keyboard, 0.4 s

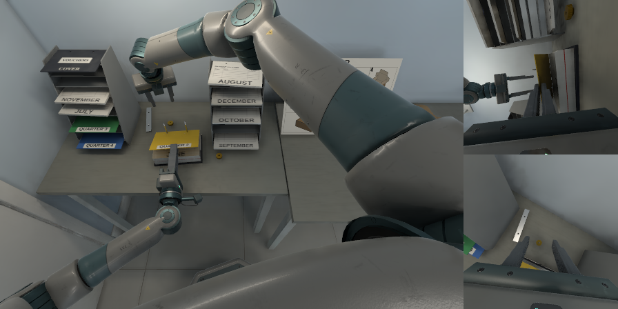R -271 572 642, -14 93 35, 93 -1 37, 61. L -206 624 446, -9 0 100, 0 100 0, 6. Base. Camera 715, 0 83 56, 100 0 0

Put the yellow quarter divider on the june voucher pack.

R> f1 w1 L> f19 s2 k4 z3
